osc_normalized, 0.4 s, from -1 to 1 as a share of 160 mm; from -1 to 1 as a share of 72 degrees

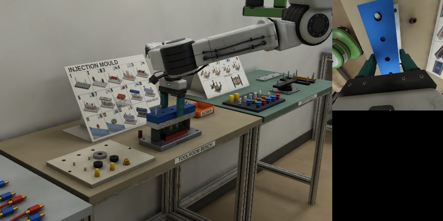R 780 -112 114, 0 0 -100, 95 -31 0, 65. Base. Camera 229 1244 570, 37 -88 -30, -92 -40 2

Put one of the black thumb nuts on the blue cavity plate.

[0.002, 0.001, 0.078, 0.000, 0.000, 0.000, -0.38, 0.000, 0.000, 0.000]
